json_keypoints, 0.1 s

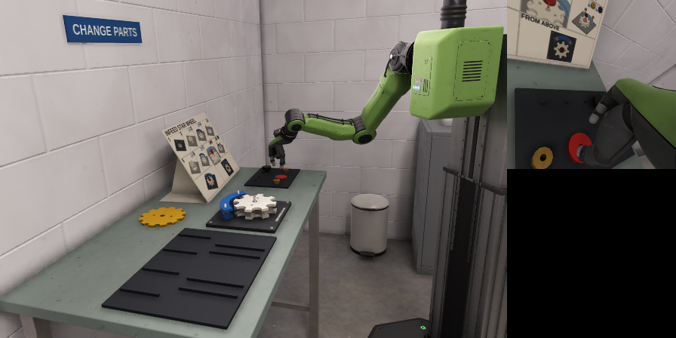R 455 -446 70, -2 -3 -100, 35 -94 2, 24, tips 15 19 124, 15 73 125, 6 43 74, -10 40 66. Base. Camera 798 1038 512, -16 -95 -29, -98 18 -5
{"arm": {"points": [456.9, -442.4, 190.4, 447.2, -425.5, 70.0, 462.5, -466.4, 70.9], "thumb": [14.9, 19.5, 124.3], "index": [14.9, 73.2, 125.4], "middle": [6.5, 43.1, 73.9], "ring": [-10.0, 40.5, 65.7]}, "base": [0.0, 0.0, 0.000]}

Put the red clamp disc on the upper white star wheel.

{"arm": {"points": [445.5, -450.3, 176.4, 437.1, -433.8, 55.8, 451.1, -475.6, 57.2], "thumb": [15.1, 18.9, 124.3], "index": [15.0, 73.2, 125.4], "middle": [6.4, 43.5, 73.5], "ring": [-10.0, 40.5, 65.8]}, "base": [0.1, 0.0, 0.000]}
